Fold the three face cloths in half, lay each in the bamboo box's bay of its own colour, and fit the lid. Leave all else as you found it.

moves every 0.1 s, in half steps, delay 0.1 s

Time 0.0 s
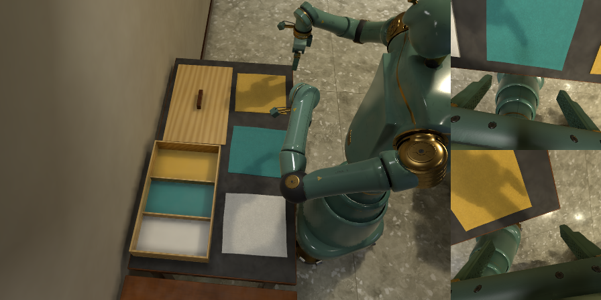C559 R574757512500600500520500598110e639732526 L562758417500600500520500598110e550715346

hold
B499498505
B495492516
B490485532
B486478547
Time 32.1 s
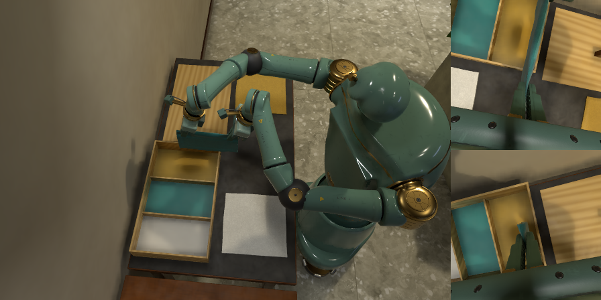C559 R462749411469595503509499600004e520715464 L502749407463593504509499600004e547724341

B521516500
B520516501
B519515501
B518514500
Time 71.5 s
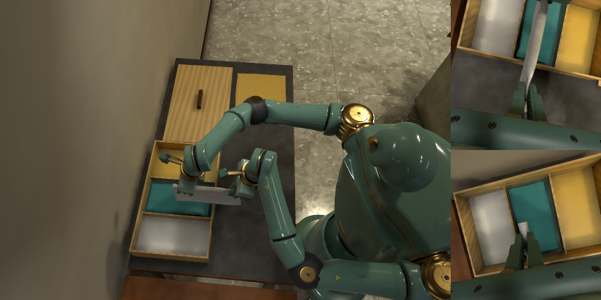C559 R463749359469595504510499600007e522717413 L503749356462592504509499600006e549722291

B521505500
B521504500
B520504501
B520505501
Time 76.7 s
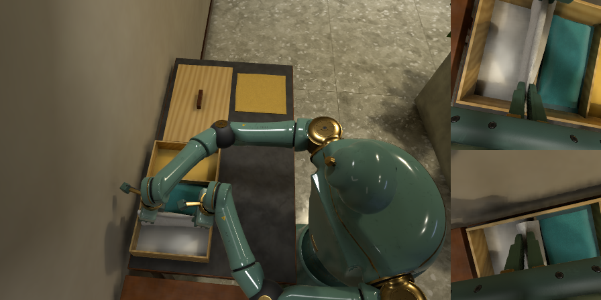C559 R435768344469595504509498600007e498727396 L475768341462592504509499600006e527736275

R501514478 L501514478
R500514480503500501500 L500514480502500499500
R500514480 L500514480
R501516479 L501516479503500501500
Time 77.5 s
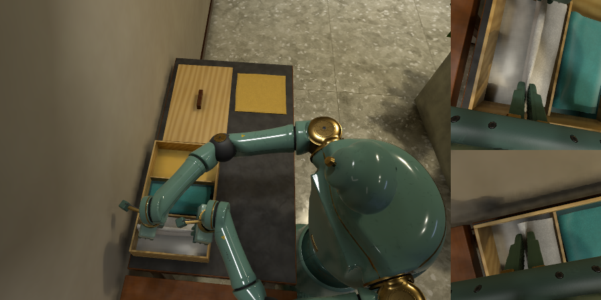C559 R434777335469595508510495599007e498730385 L474776331463593508509495599006e529742265

R500518480502500499500 L501520482503500501500
R501516482502500499500 L501520482
R500516487503500501500 L501516484502500499500
R500516487 L500514487502500499500
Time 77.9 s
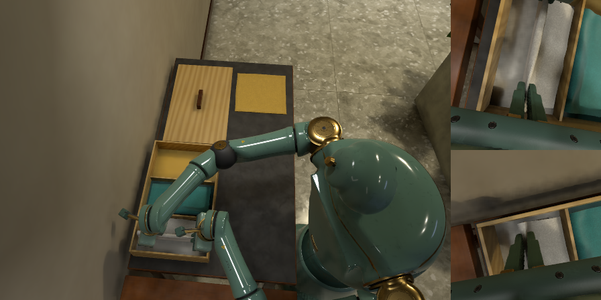C559 R434780331470595509510493599007e499731380 L474780328463592509509494599006e531746262

R499514489 L499514489
R499512489502500499500 L500514491502500499500
R500510491 L500512491
R502510490 L500510491
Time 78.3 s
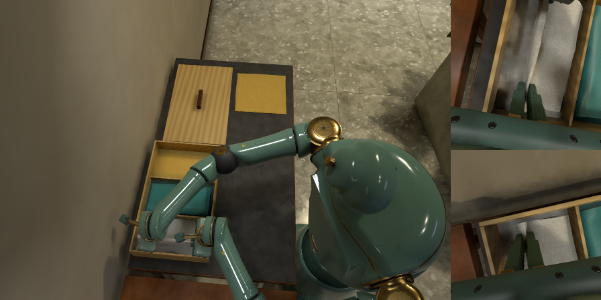C559 R434784328470595511510492599007e500732375 L474783325464593511509492599006e532748260

R501510493501500502500 L501510493503500501500
R500508496 L502508495
R500506496 L503506497
R501504497 L501504497
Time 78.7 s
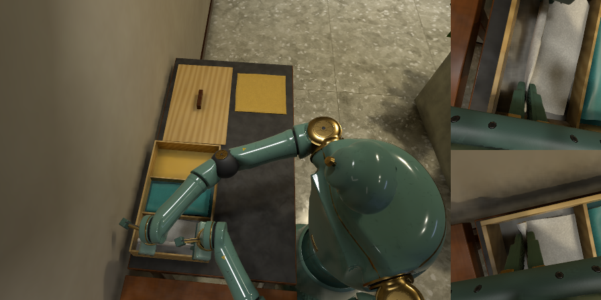C559 R434786327470595511510491599007e500733374 L474785324463592512509491599006e533749258

hold
hold
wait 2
R500498500500500500513 L502500499498500501514
R501498497
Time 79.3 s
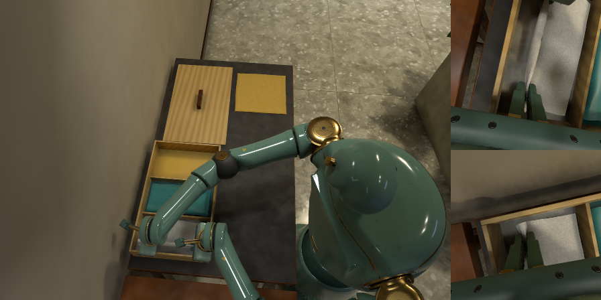C559 R434786327470595511510492599007e500733373 L474786324463592511509491599006e533749258

L501498497
R501498497498500501500
R501498497 L501498497497500499500
R501496497497500499500 L500494496
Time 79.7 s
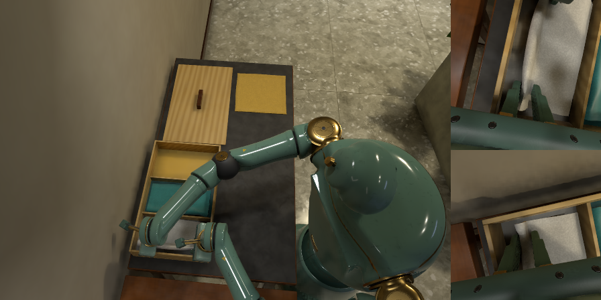C559 R434786326469595510510492599020e500733373 L474786323463592510509493599020e533749258

R500490496497500499500 L500488496498500501500
R502482495496500500500 L500484496498500501500
R502478495 L501480497496500500500
R501478497496500502500 L501478497496500500500
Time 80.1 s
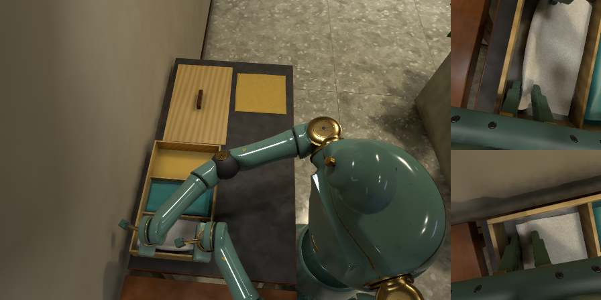C559 R434783325470595508510495599020e500731374 L473783322463592508509495599020e532747258

R501480497496500502500 L502480499496500500500
R500480500496500500500 L499482498494500501500
R500482500496500500500 L500482500
R500484500496500500500 L502484499496500500500
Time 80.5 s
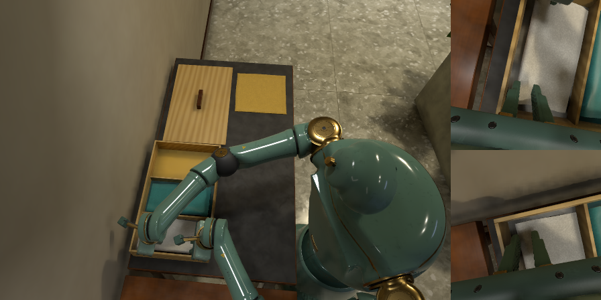C559 R433779325469595505510497600020e500730376 L473779322463593505509498600020e531744259

R502486499496500500500 L503486501
R503490501 L501490502498500501500
R501496502
hold
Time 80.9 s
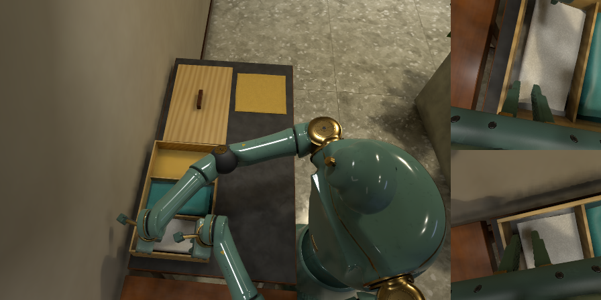C559 R433777325469595503510500600020e499730377 L473777322462593504509500600020e530742259

L502500499
R500498500500500500488 L502500499500500500488
R496500502 L505500502
R490502502 L508500503
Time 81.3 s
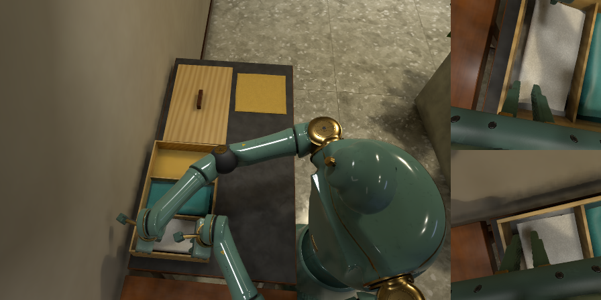C559 R433777325469595503510500600006e499730376 L473777322462593504509500600007e530743259

R486502504 L510504502
R488502503 L508506503
R495506503 L505506502
R498510501 L504508500e503514503
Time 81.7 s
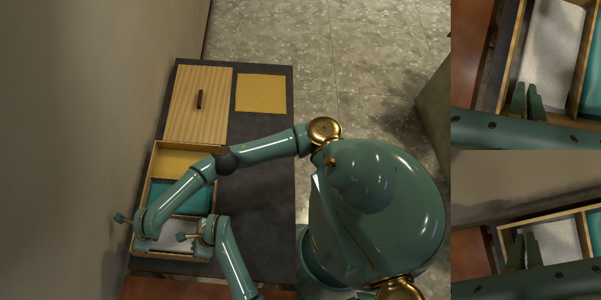C559 R430778326470595503510500600006e500729374 L475778322462593504509500600006e531743259

R500514500 L504514498
R501518497 L502518499
R500520496 L500522496
R500522496 L500524496
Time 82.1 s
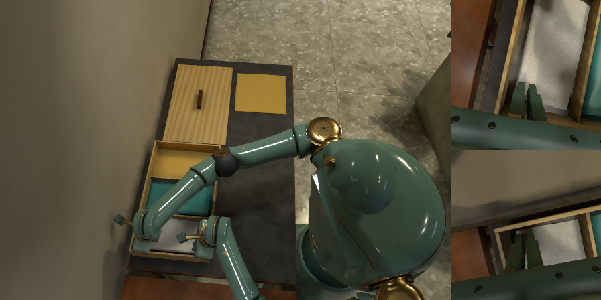C559 R430782326470595503510500600006e500731373 L475782322462593504509500600006e532747259

R500522496 L499522494
R500520496 L502518495
L503510497
R502502499
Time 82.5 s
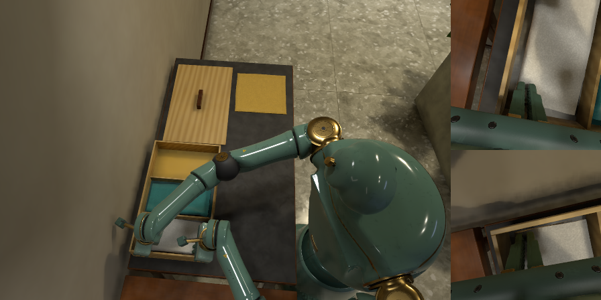C559 R430786325469595503510500600006e501733371 L475786321462593504509500600006e533749258

hold
L500502500
hold
hold
R500490500 L502490499
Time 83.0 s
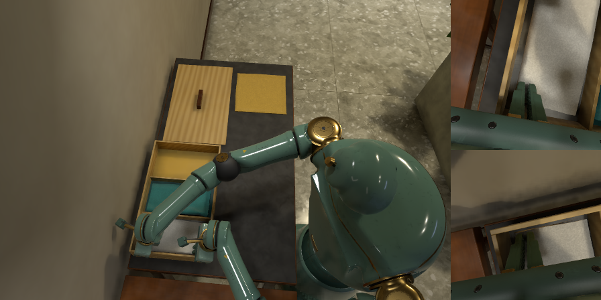C559 R430786325469595503510500600006e501733372 L475786321462593504509500600006e533749258

R500478500 L500478500
R503468501 L500468500500500500497
R505464502 L501464502
R506458504 L498458505500500500507
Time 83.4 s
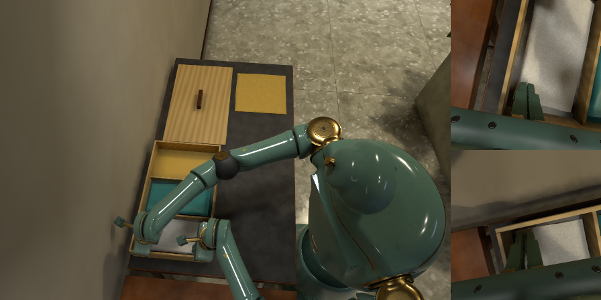C559 R431780325469595503510500600006e500731373 L475779321462593504509500600001e532746258

R511456506 L496456511
R518456509e492480530 L495456513
R519458513500500500516 L494458516500500500516
R513460514 L495460513
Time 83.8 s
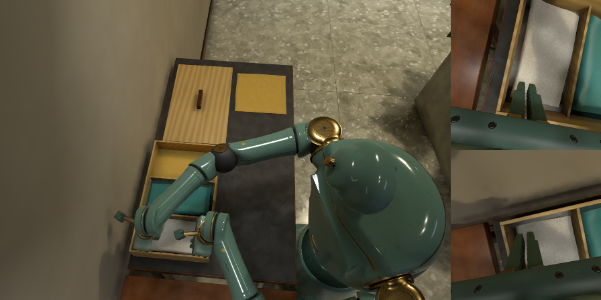C559 R433772326469595503510500600011e499727379 L474771323462593504509500600021e529740261

R507466515500500500533 L500466513500500500523
R503470512 L501472513
R501474513500500500516 L501476513500500500515
R501480511 L502480510
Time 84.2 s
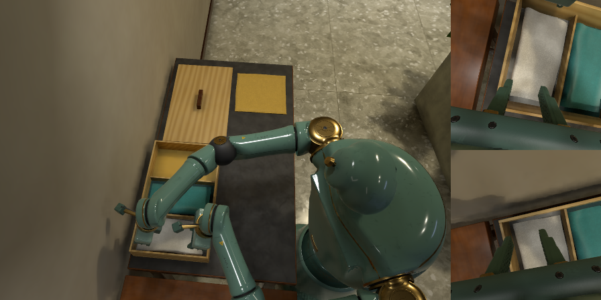C559 R434765329469595503510500600060e498724382 L474765326463593504509500600059e528735263

R502486508 L502484510
R503490505
hold
hold
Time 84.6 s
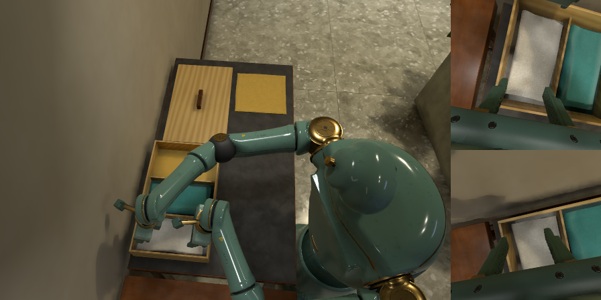C559 R434763330469595503510500600060e498724383 L474763327463593504509499600059e527734264

L502498499
hold
B499498500
B497495500
B495491500
R501498502 B492488500
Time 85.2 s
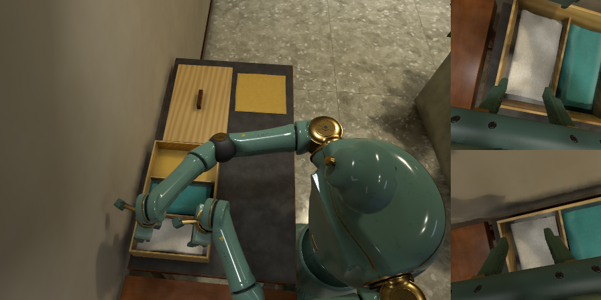C559 R435763332469595503510500600060e498723386 L474763329463593504509499600059e528734267

B490484500
B488481500
B485477500
B483474500
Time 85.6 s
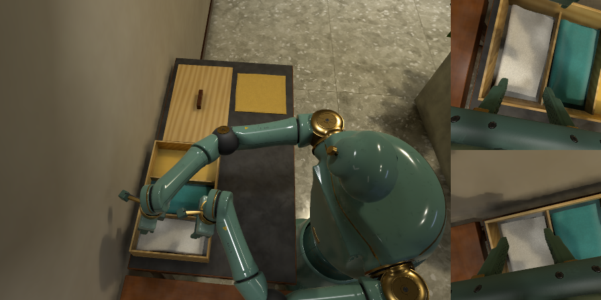C559 R437763340469595503510500600060e502723394 L477763337463593504509499600059e531734276

B481471500
B480468500
B478465500
B476462500
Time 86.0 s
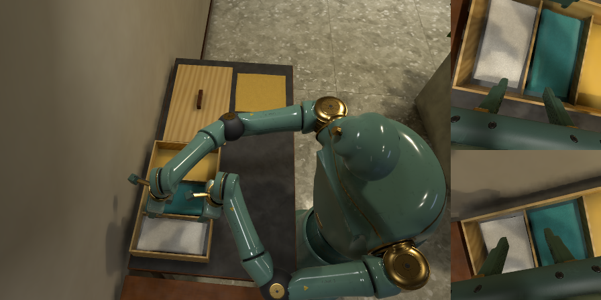C559 R442763354469595503510500600060e507723410 L482763351463593504509499600059e536734291

B474460500
B473457500
B472455500
B471454500
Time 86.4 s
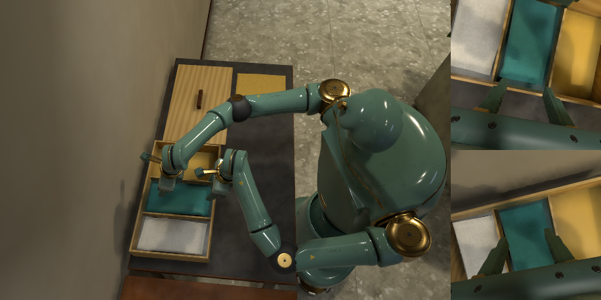C559 R449763374469595503510500600060e514723430 L489763371463593504509499600059e543734311

B470453500
B469451500
B468450500
B468450500
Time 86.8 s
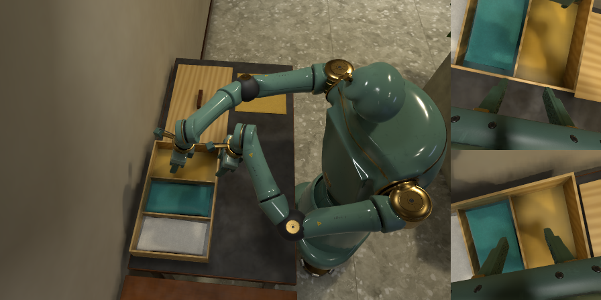C559 R457763397469595503510500600060e522723453 L497763394463593504509499600059e551734334

B468449500
B467449500
B467449500
B468449500
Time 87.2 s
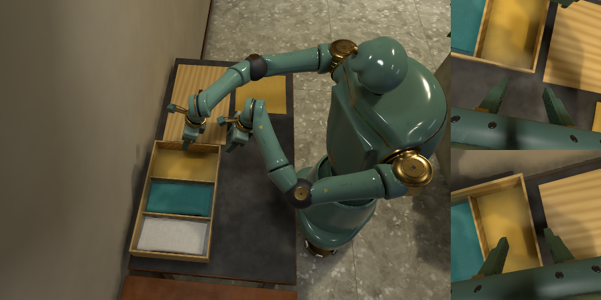C559 R466763422469595503510500600060e530723478 L505763419463593504509500600059e560734359

B468450500
B468451500
B469452500
B471453500
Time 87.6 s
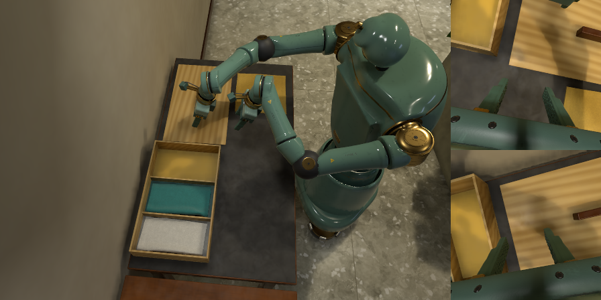C559 R474763446469595503510500600060e539723502 L514763443463593504509499600059e568734383

B472455499
B472457500
B474459500
B476461500
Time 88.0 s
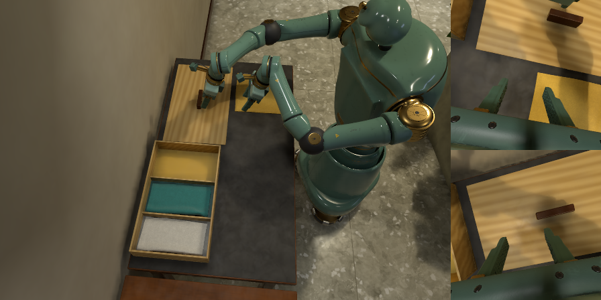C559 R482763467469595503510500600060e546723522 L521763464463593504509500600059e575734404

B477464500
B479467500
B480470500
B482472500
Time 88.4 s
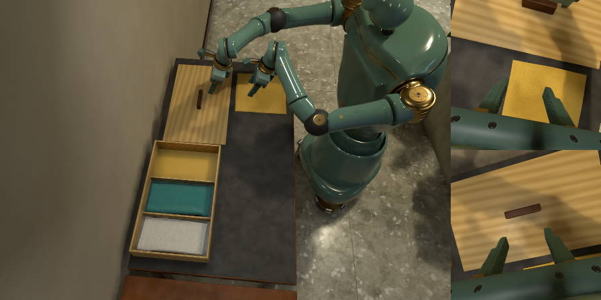C559 R487763484469595503510500600060e552723539 L527763481463593504509500600059e581734420

B485476500
B487479500
B489483500
B491486500
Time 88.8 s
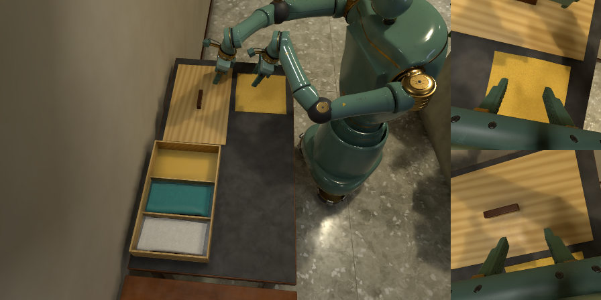C559 R491763495469595503510500600060e555724549 L531763492463593504509499600059e585734430

B493490500
B496494500
hold
hold
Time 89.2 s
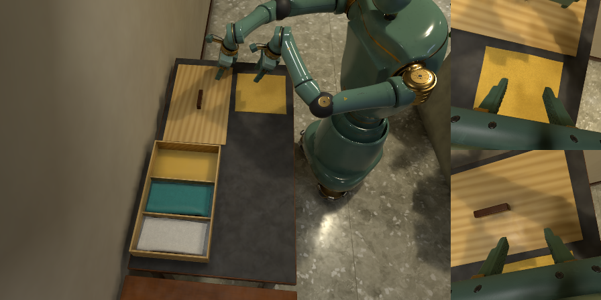C559 R493763500469595503510500600060e556723552 L533763497463593504509500600059e586734433

hold
hold
R514504498 L514506498
R526512494 L528512494
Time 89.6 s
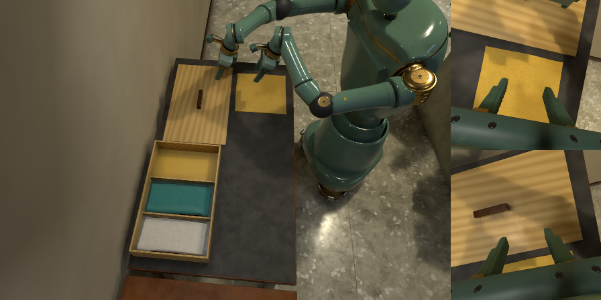C559 R493763500469595503510500600060e556724553 L533763496463593504509499600059e586734433

R536518492 L538518491
R540520490 L540520492
R542520491 L543522493
R544522491500498500500 L545522492
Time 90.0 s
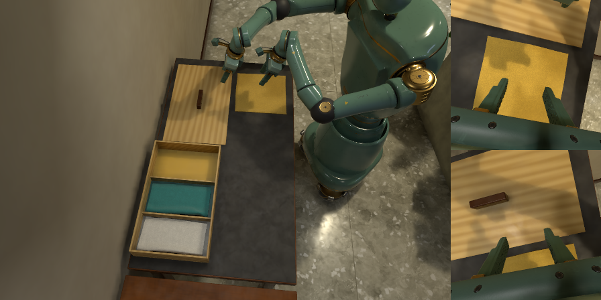C559 R500767498468595503510500600060e557727557 L541767494462592504509499600059e587737427

R546524490 L547524492
R546522490 L544522491
R544522491501500497500 L542522491499498498500
R540522490 L540522492
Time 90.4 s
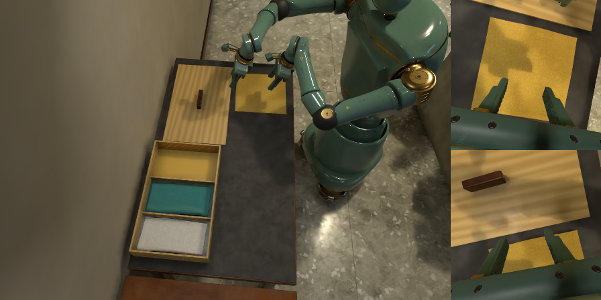C559 R510772495468595503509500600060e557730559 L550772492462592504509499600059e589739422

R535518490 L538520491e508516485
R530514493500498500500 L532514492500500500500
R518508496 L518508496
hold
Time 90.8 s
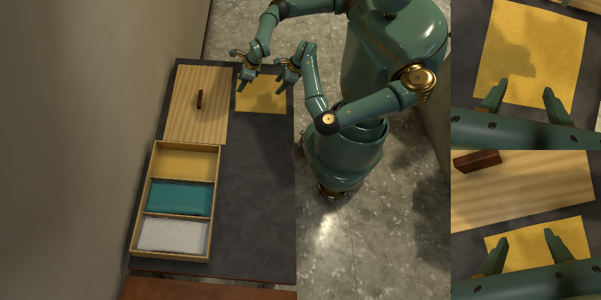C559 R517776493469595503508500600060e557732560 L557776490462593504508499600059e591742419

hold
hold
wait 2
R501498502 L501498502
hold
